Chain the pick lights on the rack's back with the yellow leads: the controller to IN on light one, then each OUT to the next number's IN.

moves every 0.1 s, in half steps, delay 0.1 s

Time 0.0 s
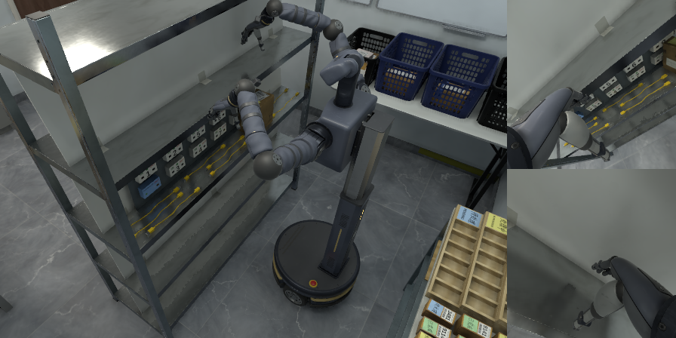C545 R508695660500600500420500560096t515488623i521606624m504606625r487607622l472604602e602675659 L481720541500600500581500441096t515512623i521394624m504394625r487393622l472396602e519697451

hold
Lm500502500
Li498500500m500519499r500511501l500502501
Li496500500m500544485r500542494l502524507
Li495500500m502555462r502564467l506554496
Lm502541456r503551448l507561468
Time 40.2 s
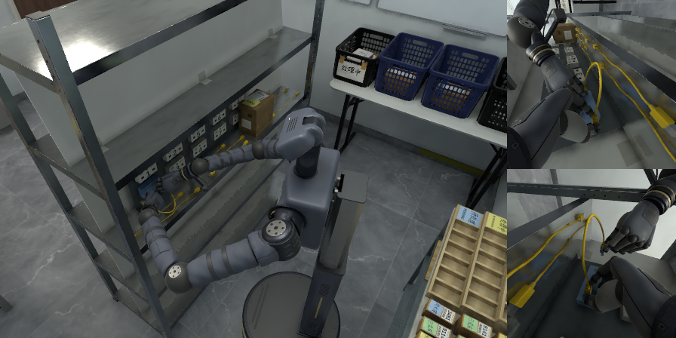C545 R406797520432557547443500418004t515532625i516560626m506543574r490540566l479539559e517776560 L395796492432557546444500417002t515465624i516441626m507455562r490457556l478459551e452753384

Rt503523491i504476489m501500497r500500497l500500497
Rt504531486i506469484l501500497
Rm500500497r500500497
Rm500500497r500500497l501501498
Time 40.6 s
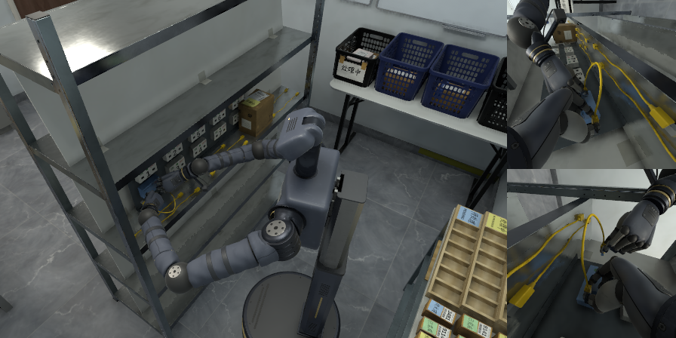C545 R406797520432557547443500418001t515534624i517558625m507543571r490540563l479539556e517776560 L395796492432557546444500417002t515465624i516441626m507455562r490457556l478459551e452753384

Rm500500497l500501498
Rm500500497r500500497l500500498
Rm500500497r500500497l500500498
hold
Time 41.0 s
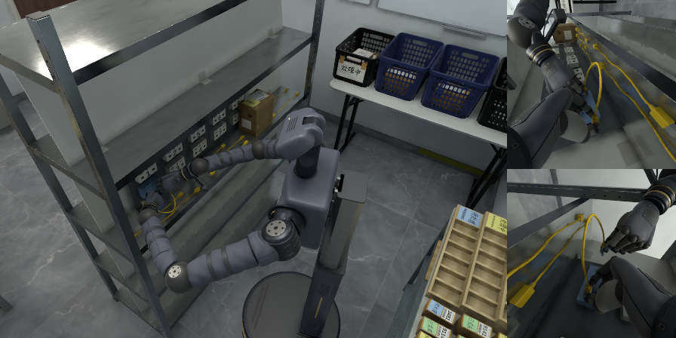C545 R406797520432557547443500418001t515534623i516558625m507544568r490540560l479540554e517776560 L395796492432557546444500417002t515465624i516441626m507455562r490457556l478459551e452753384

Rm500500497r500501497l500501498
hold
R502498498
Rm500501498r499501499l500501499
Lt501487496i502514495
hold
Rr500502499
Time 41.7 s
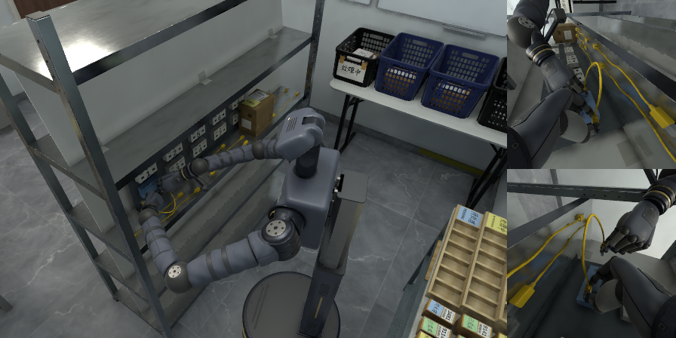C545 R406797520432557547443500418002t515534623i516558625m507545563r490542556l478542551e517776560 L395796492432557546444500417002t515465624i516441626m507455562r490457556l478459551e452753384

R500498500
R498498502
R497498504
R495498505
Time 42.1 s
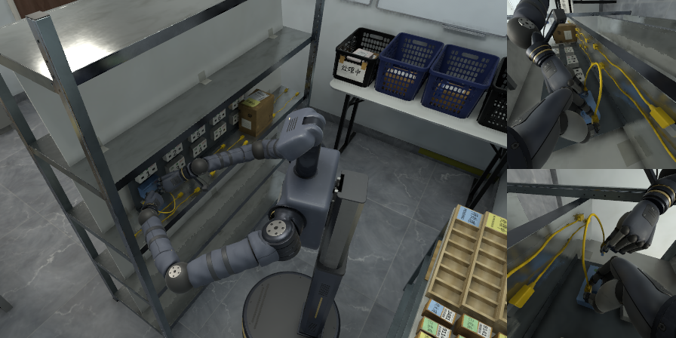C545 R406797520432557547443500418002t515534623i516558625m507545563r490543556l478542551e517776560 L395795492432557546444500417003t515466624i516441626m507455562r490457556l478459551e452753384

R493498509
R488498515
R485500518
R485502520
